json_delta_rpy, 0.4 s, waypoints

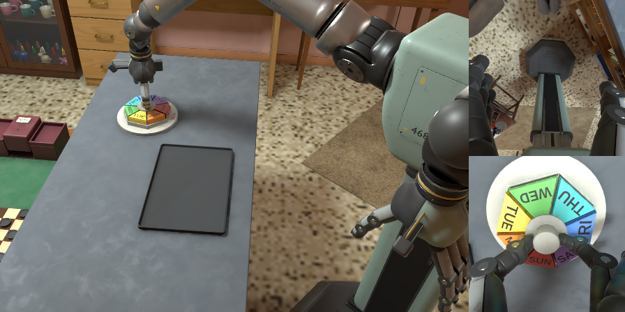R 244 -817 67, 0 -1 -100, -54 -84 0, 24, tips 0 -23 144, 23 98 133, 0 19 145, -23 97 134. L 406 63 315, 0 0 -100, 0 -100 0, 126, tips 0 76 145, 23 -74 147, 0 -74 147, -23 -74 147. Base. Camera 852 140 836, -54 -51 -67, -71 70 4

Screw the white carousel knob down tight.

{"right": {"position": {"x": 0.1, "y": -0.3, "z": -2.7}, "rotation": {"roll": 0.1, "pitch": 0.1, "yaw": -41.1}, "grip": 0.08, "thumb": {"thumb_x": 0.0, "thumb_y": 18.8, "thumb_z": -6.9}, "index": {"index_x": 0.0, "index_y": -8.7, "index_z": 6.6}, "middle": {"middle_x": 0.0, "middle_y": -26.4, "middle_z": -11.7}, "ring": {"ring_x": 0.0, "ring_y": -10.3, "ring_z": 6.7}}, "left": {"position": {"x": -0.1, "y": -0.2, "z": 0.0}, "rotation": {"roll": 0.0, "pitch": -0.1, "yaw": 0.0}}}
